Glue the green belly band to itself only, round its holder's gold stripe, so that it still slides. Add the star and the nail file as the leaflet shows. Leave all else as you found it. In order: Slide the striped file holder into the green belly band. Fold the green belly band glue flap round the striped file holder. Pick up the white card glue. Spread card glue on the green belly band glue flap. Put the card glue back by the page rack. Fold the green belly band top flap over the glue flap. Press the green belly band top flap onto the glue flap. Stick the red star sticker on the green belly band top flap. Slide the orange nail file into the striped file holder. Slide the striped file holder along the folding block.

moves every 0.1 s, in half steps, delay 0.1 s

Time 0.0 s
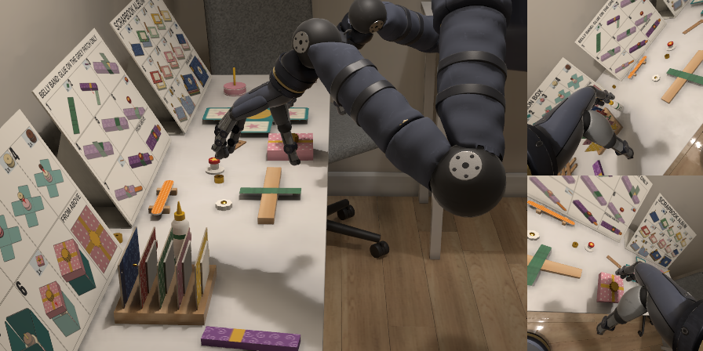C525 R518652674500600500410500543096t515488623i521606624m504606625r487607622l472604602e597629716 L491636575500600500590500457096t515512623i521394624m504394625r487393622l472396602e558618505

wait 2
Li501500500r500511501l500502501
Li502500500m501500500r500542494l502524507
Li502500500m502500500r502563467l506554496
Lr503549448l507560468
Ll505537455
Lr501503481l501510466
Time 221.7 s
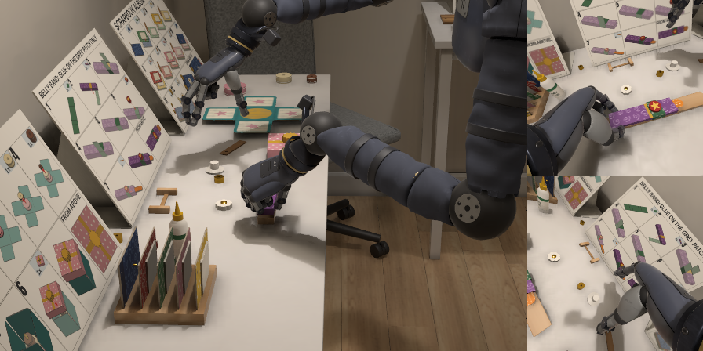C525 R468654671499600497409497459096t515488623i524602625m507606626r491540566l479539560e555603730 L492677612504591542600495501016t515474624i516431626m506455563r490457556l478458551e571642534

hold
L501500502t501492498
L500500504
L500500506
L500500506
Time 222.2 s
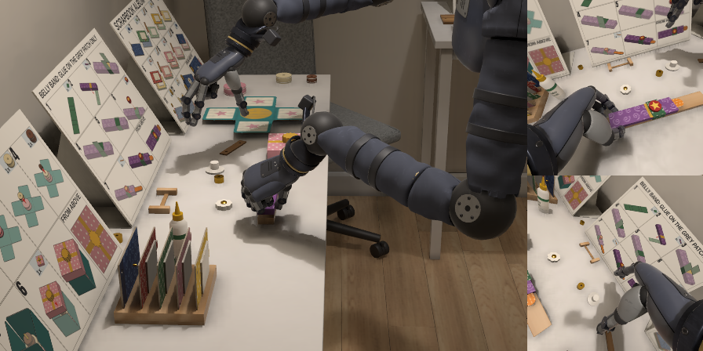C525 R468654671499600497409497459096t515488623i524602625m507606626r491540566l479539560e555603730 L492677613504591542600496501016t515474624i516431625m506455563r490457556l478458551e571642535

L502500506
L502500506
L500500504
L500500504
hold
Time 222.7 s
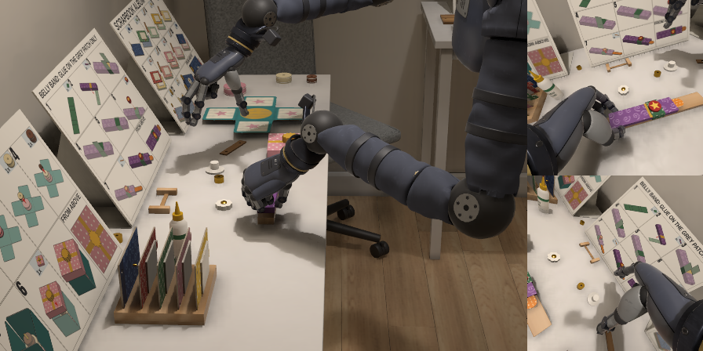C525 R468654671499600497409497459096t515488623i524602625m507606626r491540566l479539560e555603730 L492677614504591542600496501016t515474624i516431625m506455563r490457556l478458551e570642536

hold
hold
hold
R506500498
R511500496
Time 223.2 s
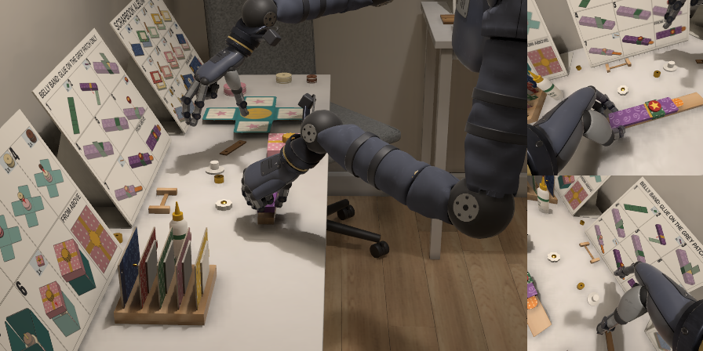C525 R469654671499600497409497459096t515488623i524602625m507606626r491540566l479539560e556603730 L492677615504591542600496501016t515474624i516431625m506455563r490457556l478458551e570642536

R522500491500498500500
R532498488500496500500
R541500484500492500500
R548504481502492499500
R550506480502492499500
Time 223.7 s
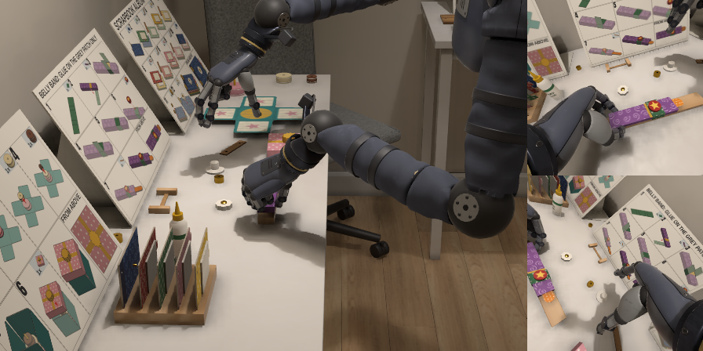C525 R478654667499600497411497455096t515488623i524602625m507606626r491540566l479539560e560603732 L492677615504591542600496501016t515474624i516431625m506455563r490457556l478458551e570642536

R550506480500492500500
R546510480500490500500e517496511
R542514481502492499500e514498508
R538514483502492499500e513500506
R536516484501492497500
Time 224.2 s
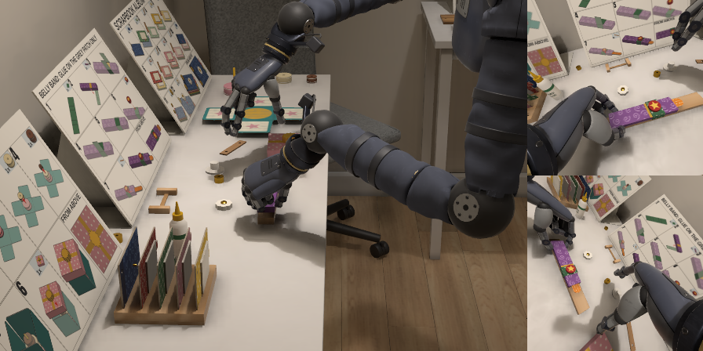C525 R490657662499600498415498448096t515488623i524602625m507606626r491540566l479539560e565602735 L492677615504591542600496501016t515474624i516431625m506455563r490457556l478458551e570642536

R535516486500492500500
R534518487500490500500
R529518486502490499500
R527518487502492499500
R523518487500492500500
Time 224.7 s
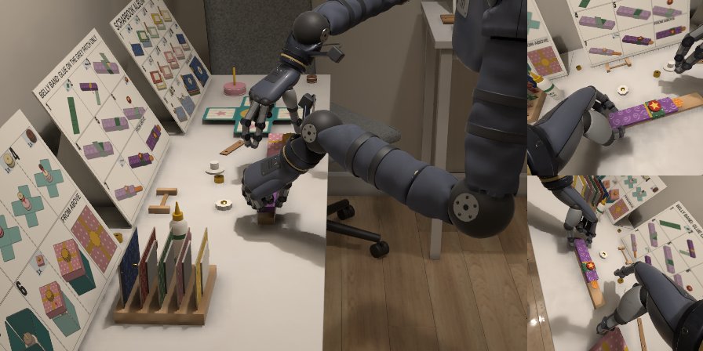C525 R498662658499600499419499441096t515488623i524602625m507606626r491540566l479539560e568604735 L492677615504591542600496501016t515474624i516431625m506455563r490457556l478458551e570642536

R520520490500492500500 Lt502492499i500508498
R518520491502492499500
R514522492502492499500
R509524490500494500500
R506526489500496500500
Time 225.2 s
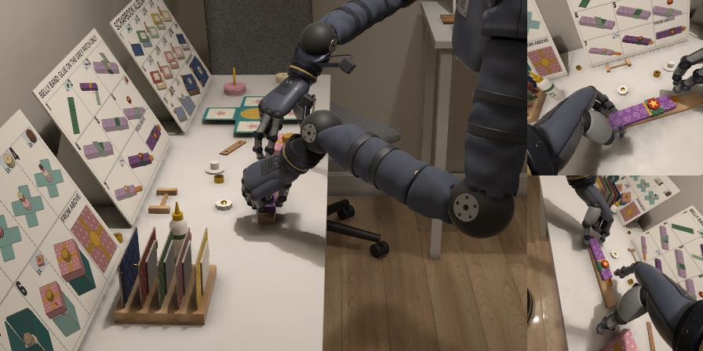C525 R503668656499600500424499436096t515488623i524602625m507606626r491540566l479539560e569606734 L492677615504591542600496501016t516474625i515432625m506455563r490457556l478458551e570642536

R503526486
R499524486 Lt499492498
R497516488
R497510493
hold
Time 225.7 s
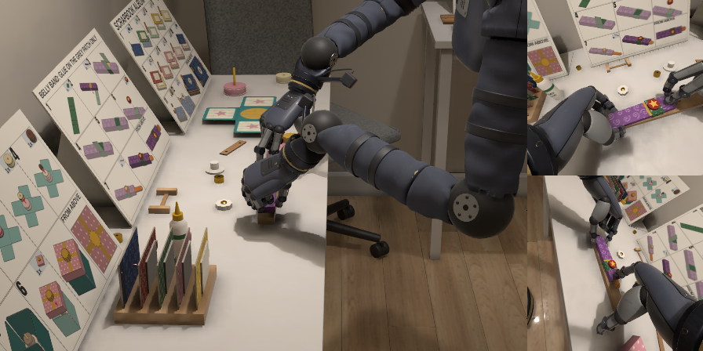C525 R502673653500600500424500435096t515488623i524602625m507606626r491540566l479539560e568609731 L492677615504591542600496501016t516474624i515432625m506455563r490457556l478458551e570642536

R499502498
R500500496
R500500494
R499500492
R498500490
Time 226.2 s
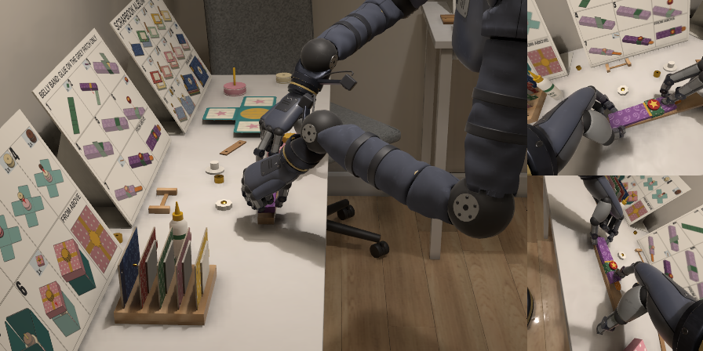C525 R502674651500600500424500435096t515488623i524602625m507606626r491540566l479539560e568610730 L492677615504591542600496501016t516474624i515432625m506455563r490457556l478458551e570642536

R500498489
R501498491
hold
R499500498
hold
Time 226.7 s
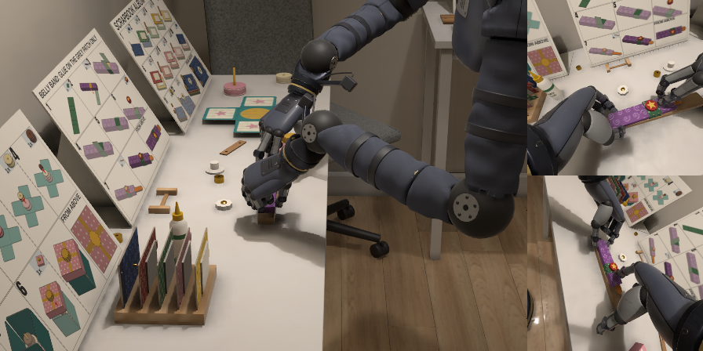C525 R502673650499600500424500435096t515488623i524602625m507606626r491540566l479539560e567611729 L492677615504591542600496501016t515474624i515432625m506455563r490457556l478458551e570642536

hold
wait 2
Lt499492498i502508498
R499500498
hold
R501500497
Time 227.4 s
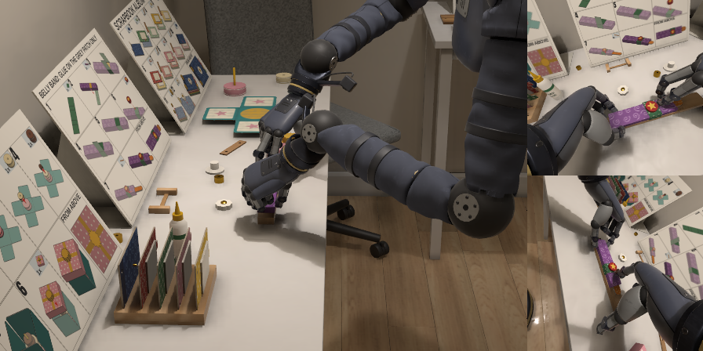C525 R502673649499600500424500435096t515488623i524602625m507606626r491540566l479539560e567612729 L492677615504591542600496501016t514474624i516432625m506455563r490457556l478458551e570642536

R501500497
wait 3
R499500498
hold
R499498498
R501498497
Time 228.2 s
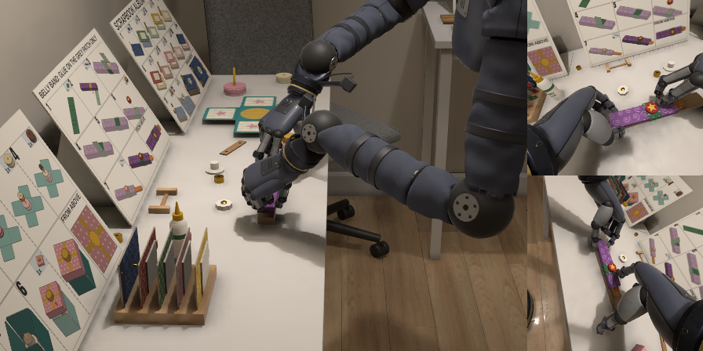C525 R502674649499600500424500435096t515488623i524602625m507606626r491540566l479539560e567612729 L492677615504591542600496501016t514474624i516432625m506455563r490457556l478458551e570642536

R501500497
Lt502491498
hold
hold
hold
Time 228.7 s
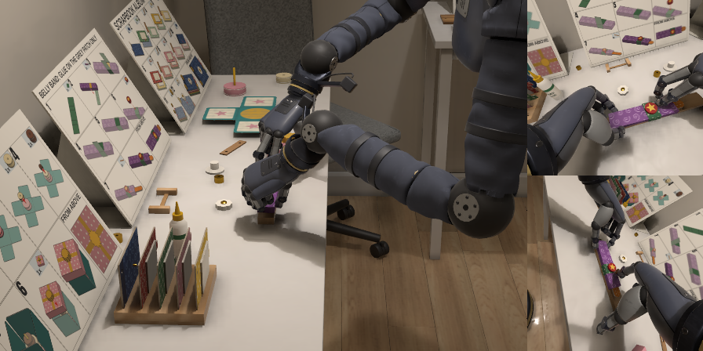C525 R502674649499600500424500435096t515488623i524602625m507606626r491540566l479539560e567612729 L492677615504591542600496501016t515474624i516432625m506455563r490457556l478458551e570642536

R499496503 Lt500496499i500504499
R500490504 Lt499500500i500501500
R500488506 Lt500502500i500499500
R500490506 Lt500503500i500497500
R498490507 Lt500503500i500496500
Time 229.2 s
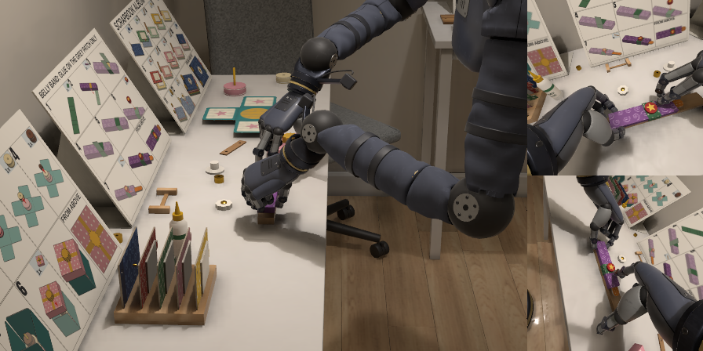C525 R502672649499600500424500435096t515488623i524602625m507606626r491540566l479539560e567611730 L492677615504591542600496501019t514476624i515430625m506455563r490457556l478458551e570642536

R498488505 Lt500508500i500492500m500501503r500501502l500501501
R496484506 Lt501516500i500485500m500501506r500503503l500500503
R494476507 Lt501522500i500478500m500500506r500502506l500501504
R492466512 Lt501524500i500478500m500500506r500501504
R489460515 Lt500520498i500482498m500501505r500500503l501503504
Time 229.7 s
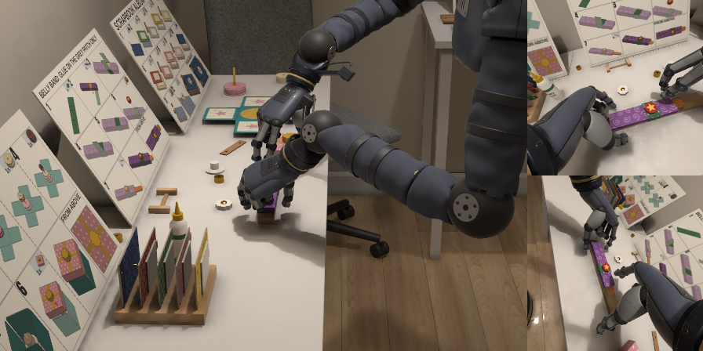C525 R501667651499600500424500435096t515488623i524602625m507606626r491540566l479539560e566608732 L492677615504591542600496501049t515497625i515408626m506455569r490460561l478459555e570642536

R486460518 Lm500501504r500500502l501502503
R486462518 Lr500500502l501501503
R485468521 L500496500r500500502
R485474521 L500492500i500496499m500500501r500500502
R484478524499506498500 L500486500
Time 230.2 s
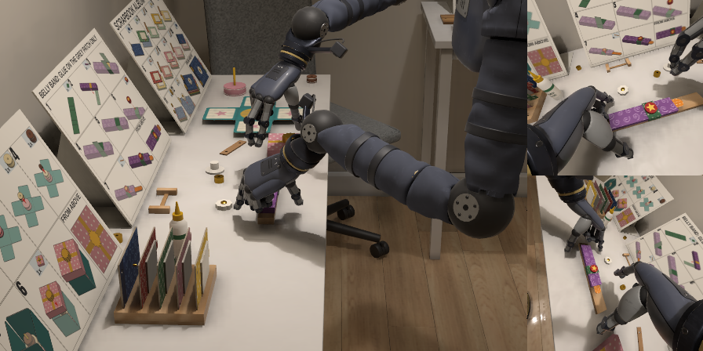C525 R497657657499600500424500435096t515488623i524602625m507606626r491540566l479539560e565602735 L492677615504591542600496501069t515512623i515398625m506457574r490460564l479461559e570642536

R482480526499510498500 L501480497r500500501
R481482527500512500500 L500472496
R481484527500512500500 L500468496
R479484528500512500500 L502468493e490496491
R478484530500512500500 L503470490e491496488
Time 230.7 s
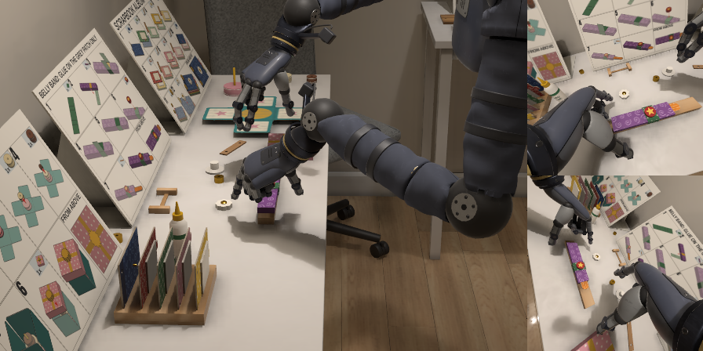C525 R492652664500600500418500442096t515488623i524602625m507606626r491540566l479539560e566599737 L492670614504591542600496501071t515512623i515394624m506457574r490460566l479461559e569642535

R478486532500512500500 L504470488e493496488
R478486532500512500500 L504470488e496496489
R476488533501512502500 L504472483e497494486
R473490536503512501500 L505472479
R473492536502512499500 L506472478
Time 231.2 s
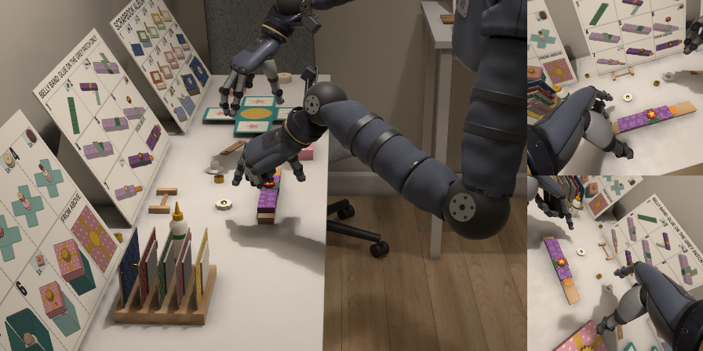C525 R486648673500600500412500452096t515488623i524602625m507606626r491540566l479539560e566596738 L493662610503591542600496501071t515512623i515394624m506457574r490460566l479461559e568640531

R473494536500512500500 L508474477
R472494539500510500500 L509476475
R471494541500510500500 L511478474
R475494536500510500500e495488504 L512480476
R481498527500508500500 L510486481
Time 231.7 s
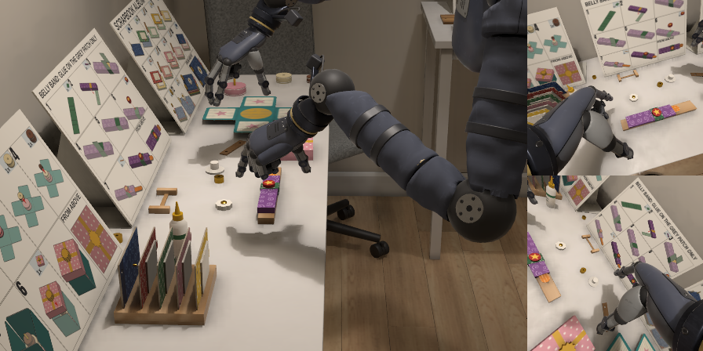C525 R478647683500600500408500461096t515488623i524602625m507606626r491540566l479539560e565594739 L496655603503591542600496501071t515512623i515394624m506457574r490460566l479461559e569639525

R486498518500506500500 L507492484
R492500512 L505494490
L502496495
hold
R500500500
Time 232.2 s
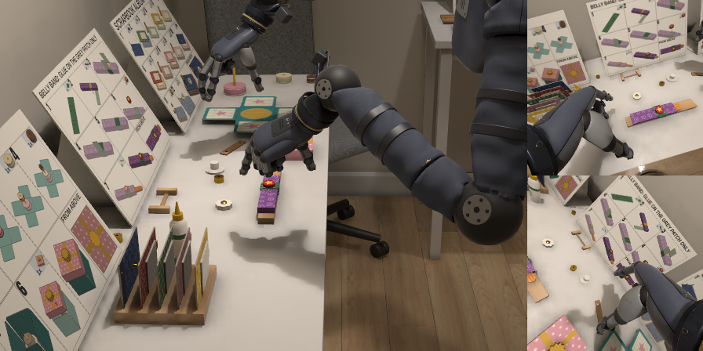C525 R476647687500600500406500465096t515488623i524602625m507606626r491540566l479539560e565593739 L497653600504591542600496501071t515512623i515394624m506457574r490460566l479461559e570638523

hold
hold
hold
hold
hold
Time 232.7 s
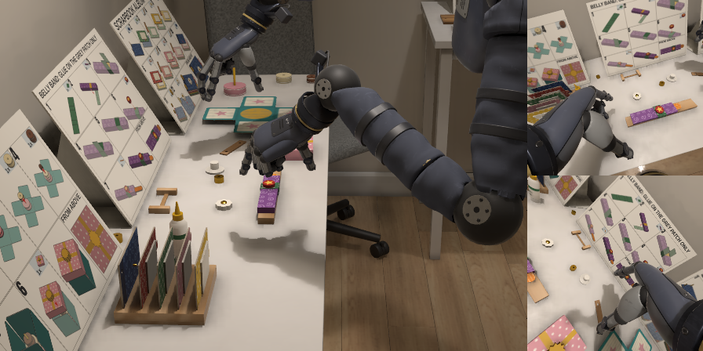C525 R476647687500600500406500465096t515488623i524602625m507606626r491540566l479539560e565593739 L497653600504591542600496501071t515512623i515394624m506457574r490460566l479461559e570638523

hold
hold
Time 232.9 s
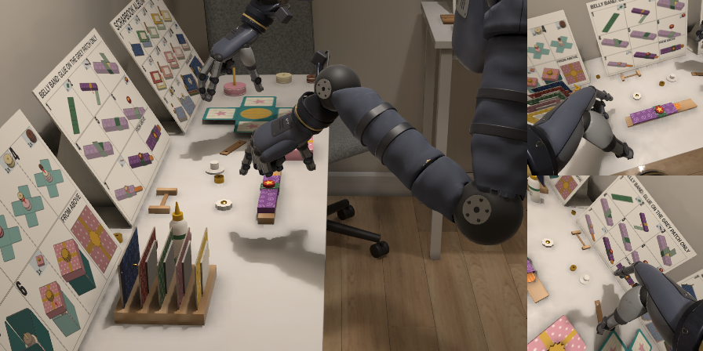C525 R476647687500600500406500465096t515488623i524602625m507606626r491540566l479539560e565593739 L497653600504591542600496501071t515512623i515394624m506457574r490460566l479461559e570638523

hold
hold
hold
hold
hold
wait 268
done
